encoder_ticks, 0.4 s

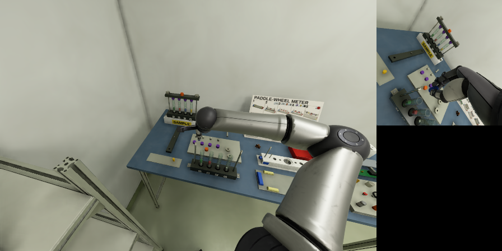R joints 145 65 44 121 -106 -76 80, 479 -247 1103, 1 0 -100, 89 -46 0, 6, tips 12 31 105, 20 48 105, 5 51 105, -8 36 47. Torso joints 825. Base. Head -24 40. Camera 128 -37 1508, 70 -31 -64, -41 -91 0
3697,2789,2545,3427,837,1188,2961,6,12,31,105,20,48,105,5,51,105,-8,36,47,825,0,0,2048,1774,2501

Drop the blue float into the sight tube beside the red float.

3794,3083,2508,3517,733,1072,2784,0,14,40,102,19,43,104,5,46,104,-8,36,47,826,0,0,2048,1774,2501
